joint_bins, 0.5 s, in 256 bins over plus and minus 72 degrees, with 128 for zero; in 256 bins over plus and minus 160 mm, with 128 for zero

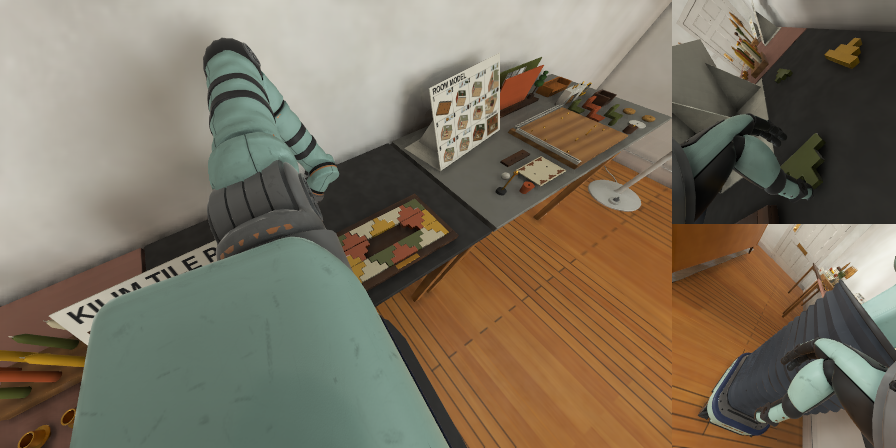R joints 50 63 -78 114 128 -95 -83, 253 -232 65, 0 0 -100, -98 22 0, 65, tips 13 1 105, 18 78 105, 3 78 105. L joints 16 103 -75 111 -97 72 0, 89 501 48, -1 0 -100, 96 28 -1, 65, tips 13 0 105, 18 -78 105, 3 -78 106. Torso joints 320. Base. Head 66 54. Camera 48 68 639, 19 54 -82, 91 -41 -5

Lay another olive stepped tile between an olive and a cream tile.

128 128 128 128 128 128 128 204 128 128 128 128 128 128 128 128 128 127 124 128 125 125 126 128 206 128 128 128 128 128 128 128 128 128 128 128 128 128 128 128
